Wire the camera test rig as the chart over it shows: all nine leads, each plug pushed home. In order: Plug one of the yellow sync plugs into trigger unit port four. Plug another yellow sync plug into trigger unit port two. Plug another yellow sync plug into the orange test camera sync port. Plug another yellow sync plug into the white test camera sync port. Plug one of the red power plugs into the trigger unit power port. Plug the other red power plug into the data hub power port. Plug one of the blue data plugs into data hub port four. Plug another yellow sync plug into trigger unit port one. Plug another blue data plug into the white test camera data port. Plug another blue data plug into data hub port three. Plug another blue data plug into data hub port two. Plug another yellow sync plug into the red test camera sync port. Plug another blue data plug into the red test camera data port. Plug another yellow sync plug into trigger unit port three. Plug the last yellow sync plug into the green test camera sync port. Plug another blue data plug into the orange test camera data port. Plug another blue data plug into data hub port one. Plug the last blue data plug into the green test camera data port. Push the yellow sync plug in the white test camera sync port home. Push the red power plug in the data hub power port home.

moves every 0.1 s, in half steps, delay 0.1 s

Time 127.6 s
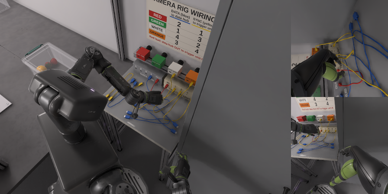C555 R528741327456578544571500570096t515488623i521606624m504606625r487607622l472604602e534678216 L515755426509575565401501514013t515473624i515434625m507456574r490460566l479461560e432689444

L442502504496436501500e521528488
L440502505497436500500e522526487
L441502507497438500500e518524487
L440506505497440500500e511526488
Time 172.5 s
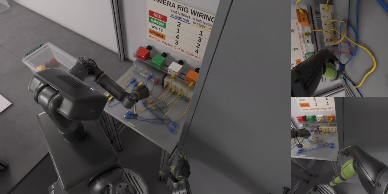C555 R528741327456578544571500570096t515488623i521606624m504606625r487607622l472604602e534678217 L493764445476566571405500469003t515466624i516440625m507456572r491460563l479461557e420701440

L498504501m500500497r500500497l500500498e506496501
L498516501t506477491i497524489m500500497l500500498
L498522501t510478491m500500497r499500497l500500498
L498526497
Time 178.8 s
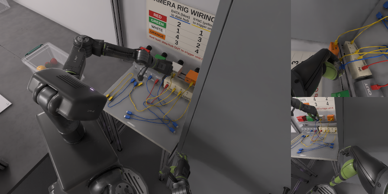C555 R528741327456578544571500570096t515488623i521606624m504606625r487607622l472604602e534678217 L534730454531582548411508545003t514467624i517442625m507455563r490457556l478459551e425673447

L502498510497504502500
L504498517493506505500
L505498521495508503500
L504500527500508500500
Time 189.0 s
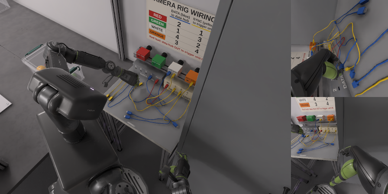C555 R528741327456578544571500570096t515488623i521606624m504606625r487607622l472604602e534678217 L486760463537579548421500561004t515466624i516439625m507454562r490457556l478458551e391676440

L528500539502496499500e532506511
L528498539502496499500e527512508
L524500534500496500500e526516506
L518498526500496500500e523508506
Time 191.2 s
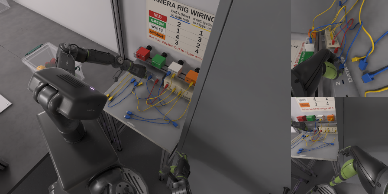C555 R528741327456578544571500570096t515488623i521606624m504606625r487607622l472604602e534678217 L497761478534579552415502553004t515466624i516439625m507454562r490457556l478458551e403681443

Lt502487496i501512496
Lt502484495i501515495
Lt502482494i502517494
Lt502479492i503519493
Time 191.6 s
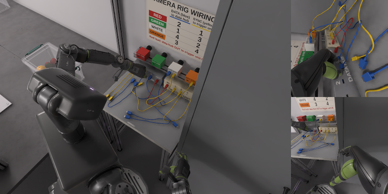C555 R528741327456578544571500570096t515488623i521606624m504606625r487607622l472604602e534678217 L497761478535578551416502554004t515466624i516439625m507454562r490457556l478458551e403682443

Lt503477491i504522491
L501496504500500500500t503472488i505527488
L501496512498504501500t504470486i506530486
L500494517498508501500t503469486
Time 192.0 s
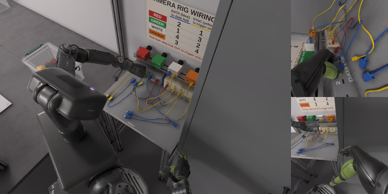C555 R528741327456578544571500570096t515488623i521606624m504606625r487607622l472604602e534678217 L497761478535579551416502554003t516465624i516439625m507454562r490457556l478458551e403682443

L502494520500508500500
L503494525501506502500
L505496528503504500500t502470486
L506496530502502499500
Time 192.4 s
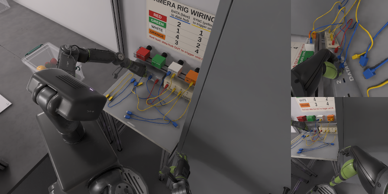C555 R528741327456578544571500570096t515488623i521606624m504606625r487607622l472604602e534678217 L497761480537580548419502559002t517464624i515439625m507454562r490457556l478458551e405684443

L504498527
L503496525503498498500
hold
L503498522
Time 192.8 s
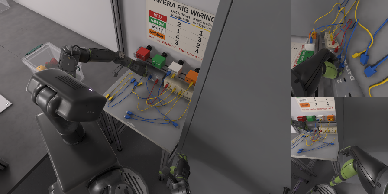C555 R528741326456578545571500570096t515488623i521606624m504606625r487607622l472604602e534678217 L498761481538580546421502562002t518463623i515438625m507454562r490457556l478458551e406685443

L501498509504488499500
L502498496504480499500
L502498496502484499500
hold
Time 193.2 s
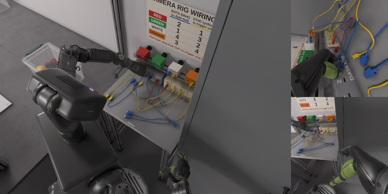C555 R528741327456578544571500570096t515488623i521606624m504606625r487607622l472604602e534678217 L498761480536580548419502558002t517463624i515438625m507454562r490457556l478458551e405683443

Lt503470486
hold
Lt503477490i505524490
Lt501492498i502508498
Lt500501500i500499500
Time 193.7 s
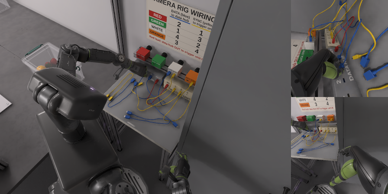C555 R528741327456578544571500570096t515488623i521606624m504606625r487607622l472604602e534678217 L498761480534580550416502554002t516464624i515438625m507454562r490457556l478458551e405683444

Lt500503500i500497500
Lt499504500i499495500
Lt499507500i499495500m500501505r500502503l501502503
Lm500502507r500501503l500501503
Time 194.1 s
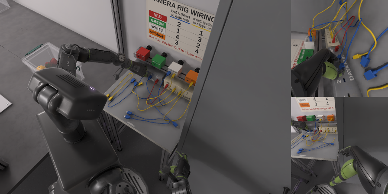C555 R528741327456578544571500570096t515488623i521606624m504606625r487607622l472604602e534678217 L498761480534579550416502554009t516468624i515434625m507454562r490457556l478458551e405683443

Li500501500m500503506r500502506l501502505
L497496495i500502500m500501505r500501503l500501503
L493492490m500499504
L489486484m500499504r500500502l500500502
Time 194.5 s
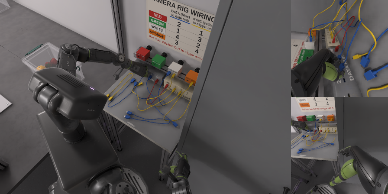C555 R528741327456578544571500570096t515488623i521606624m504606625r487607622l472604602e534678217 L498761480534579550416502554013t515473624i515433626m507457569r490459561l478460556e404683443

L481480472500494500500
L474480467501490502500m499500502r500500502
L478486472501490502500r500500502l500500502
L485492479500492500500m500500501r500500502
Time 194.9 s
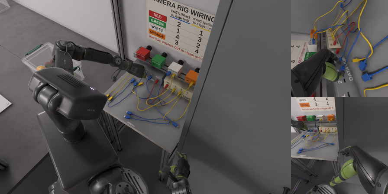C555 R528741327456578544571500570096t515488623i521606624m504606625r487607622l472604602e534678217 L493757475531579552413501550013t515473624i515433626m506457573r490459563l478460558e400677443

L492496479499494498500l501500501
L496498476499494498500r500501501l501500501
L489498484500492500500r500501501e516462509
Re502498503 L483496493501492502500e504472502
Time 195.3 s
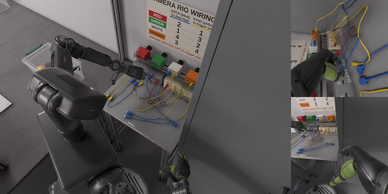C555 R528741327456578544571500570096t515488623i521606624m504606625r487607622l472604602e534678217 L492757470530579553411503546013t515473624i515433626m507457574r490459565l479461559e400671444

L480498492501492502500e492490499
L475502481501492502500e481500497
L457508459501488502500e463504489
L446516450501486502500e454512483
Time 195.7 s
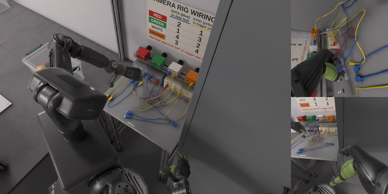C555 R528741327456578544571500570096t515488623i521606624m504606625r487607622l472604602e534677217 L487757467525579556408501540013t515473624i515433626m507457574r490460566l479461560e399667443

L458522468500486500500e472514488
L478524493500486500500e498514497
L499520513501488502500e518512505
L509516520501492502500
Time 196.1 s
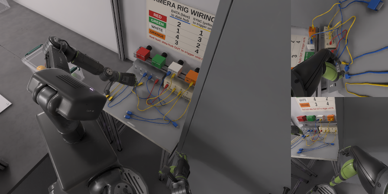C555 R528741327456578544571500570096t515488623i521606624m504606625r487607622l472604602e534677217 L479762462518579558404501529013t515473624i515433626m507457574r490460566l479461560e393670441

L509506513500496500500
hold
hold
L498498497
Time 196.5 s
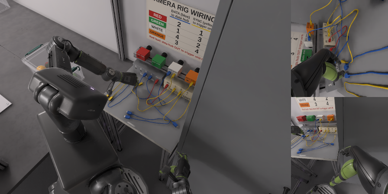C555 R529741327456578544571500570096t515488623i521606624m504606625r487607622l472604602e534677217 L480764465516579559404500527013t515473624i515433626m507457574r490460566l479461560e396671442

hold
L500500500
L500504503
L502510506
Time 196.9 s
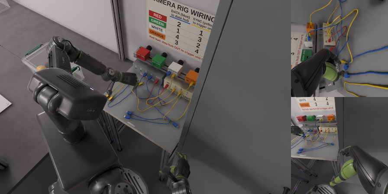C555 R528741327456578544571500570096t515488623i521606624m504606625r487607622l472604602e534677217 L480764465517579559404500527013t515473624i515433626m507457574r490460566l479461560e396671442

L504518509
L505522511
L504524509
L503522505
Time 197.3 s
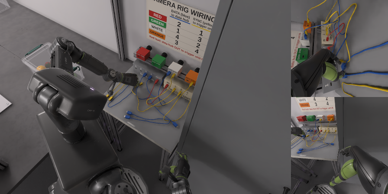C555 R528741327456578544571500570096t515488623i521606624m504606625r487607622l472604602e534677217 L481769468517579559404500527013t515473624i515433626m507457574r490460566l479461560e399673443

L501514502
L499510498
L502504499
Lt501499500i500498500
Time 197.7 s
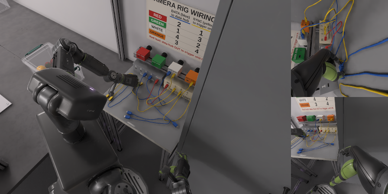C555 R528741327456578544571500570096t515488623i521606624m504606625r487607622l472604602e534677217 L482771468517579559404500527012t514473624i515435625m507457574r490460566l479461560e401675444

hold
Lt501498500i500501500
Lt501495500i500503500
hold
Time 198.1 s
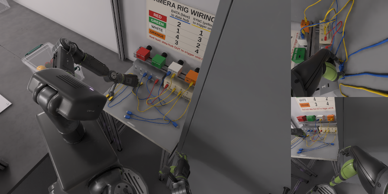C555 R528741327456578544571500570096t515488623i521606624m504606625r487607622l472604602e534677217 L482771468517579559404500527012t514473624i515435625m507457574r490460566l479461560e402675444

L499496498t501495500i500504500
L497486500t501495500
L498468501500508500500i500504500
L498456501500516500500t501494499i501506499
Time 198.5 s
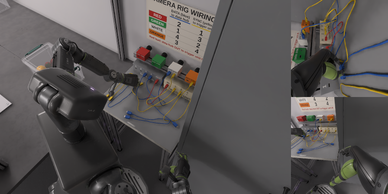C555 R528741327456578544571501570096t515488623i521606624m504606625r487607622l472604602e534677217 L482769468517579559404500528006t515468625i515438625m507457574r490460566l479461560e401674444

L499460508500518500500t502484495i503516495m500500497r500500498l500500498
L501472516500516500500t503475490i505525489r500500497
L505480521500516500500t503474490i505525489m500500497l501500497
L502484523500516500500i505525489m500500497r500500497
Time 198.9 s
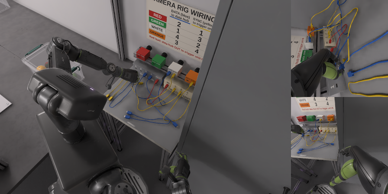C555 R528741327456578544571500570096t515488623i521606624m504606625r487607622l472604602e534677217 L483763470524579557408500538003t515466624i515440625m507456572r490460564l479460558e396672442

L502488530500516500500m500500497r500500497l501499498
L507492534500516500500t503475490m500500497l500500498
L512494535500514500500m500500497r500500497l500500498
L515494529502514499500
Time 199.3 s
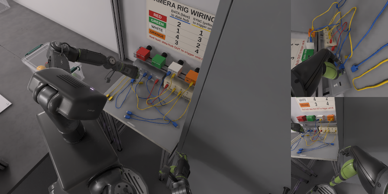C555 R528741327456578544571500570096t515488623i521606624m504606625r487607622l472604602e534677217 L484761478531579553414500551003t515466624i516440625m507456568r490460561l479460555e394677441

L512498521502512499500m500500497r500499497l500499498
L507498510499508498500
Lm500500497l500499498
Lm500499498r499499498l500499498
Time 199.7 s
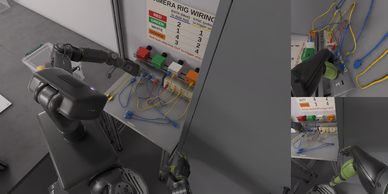C555 R528741327456578544571501570096t515488623i521606624m504606625r487607622l472604602e534677217 L486761482535579550418501557003t515466624i516440625m507456565r490459558l479459553e397680442

L499498498
hold
Lm500500499r500498499
hold
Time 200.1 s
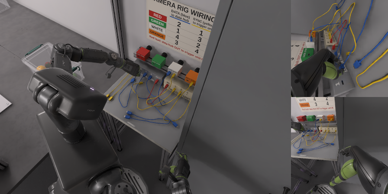C555 R528741327456578544571501570096t515488623i521606624m504606625r487607622l472604602e534677217 L486761482535579550418501557003t515466624i516440625m507455563r490459556l478458551e397681442

hold
hold
L504496499498502504500
L508494501495504506500
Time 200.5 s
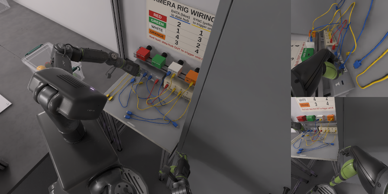C555 R528741327456578544571500570096t515488623i521606624m504606625r487607622l472604602e534677217 L486761482535579550418500557003t515466624i516440625m507455563r490457556l478458551e397681442

L508496504
L505498507498500501500
L503498505
L501496504
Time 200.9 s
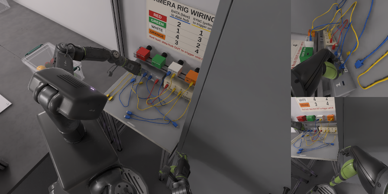C555 R528741327456578544571500570096t515488623i521606624m504606625r487607622l472604602e534677217 L488761483534582547419500558003t515466624i516440625m507455563r490457556l478458551e400681443

L502496506500502500500
L503496508
hold
hold
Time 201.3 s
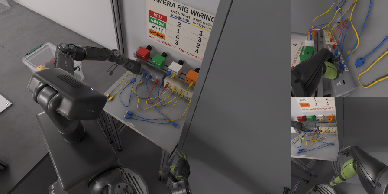C555 R528741327456578544571500570096t515488623i521606624m504606625r487607622l472604602e534677217 L489761484534582546419500559003t516466624i516440625m507455563r490457556l478458551e401682443

hold
L501498509502506499500t503470487i506529486
L501498516502510499500t503469486i506530485
L502498520502510499500e516518501
